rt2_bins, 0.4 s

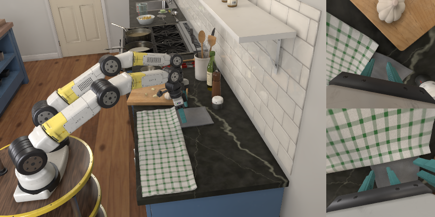R 761 195 40, 21 1 -98, -3 100 0, 41. L 771 323 40, 7 -21 -97, 95 31 0, 42. Camera 582 -1185 939, 5 86 -51, 99 -10 -7

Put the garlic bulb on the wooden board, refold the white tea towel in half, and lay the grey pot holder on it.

0 128 128 125 128 128 128 159 128 129 125 128 128 128 159
